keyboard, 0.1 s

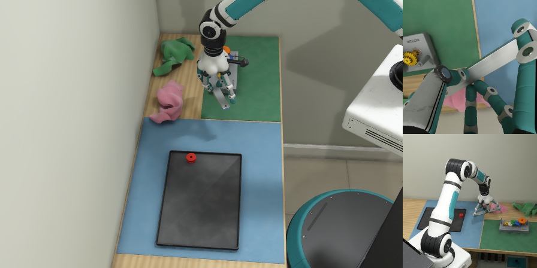R 9 1162 1152, 0 100 0, -93 0 -36, 14, tips 0 -15 147, 89 -29 145, 7 13 147, -7 13 147, -89 -29 145. Camera 1307, -2 78 63, 100 3 0

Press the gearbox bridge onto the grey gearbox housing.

> d2 w15 e3 x14
